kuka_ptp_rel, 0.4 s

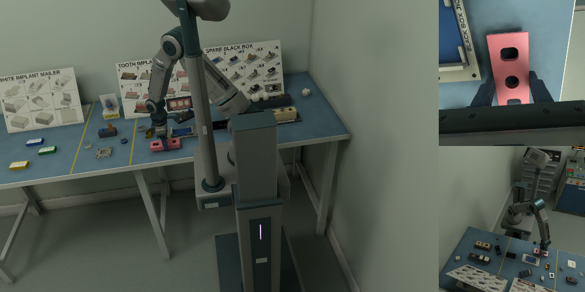R joints -54 37 0 118 -1 25 -36, 319 359 30, 1 0 -100, -100 -2 -1, 50. Torso joints 580. Base. Camera -993 124 1032, 78 -1 -63, -9 -99 -10

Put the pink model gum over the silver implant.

PTP_REL {A1 3.48, A2 -10.21, A3 0.69, A4 1.68, A5 -0.38, A6 8.54, A7 -2.60}
GRIP(41.6)
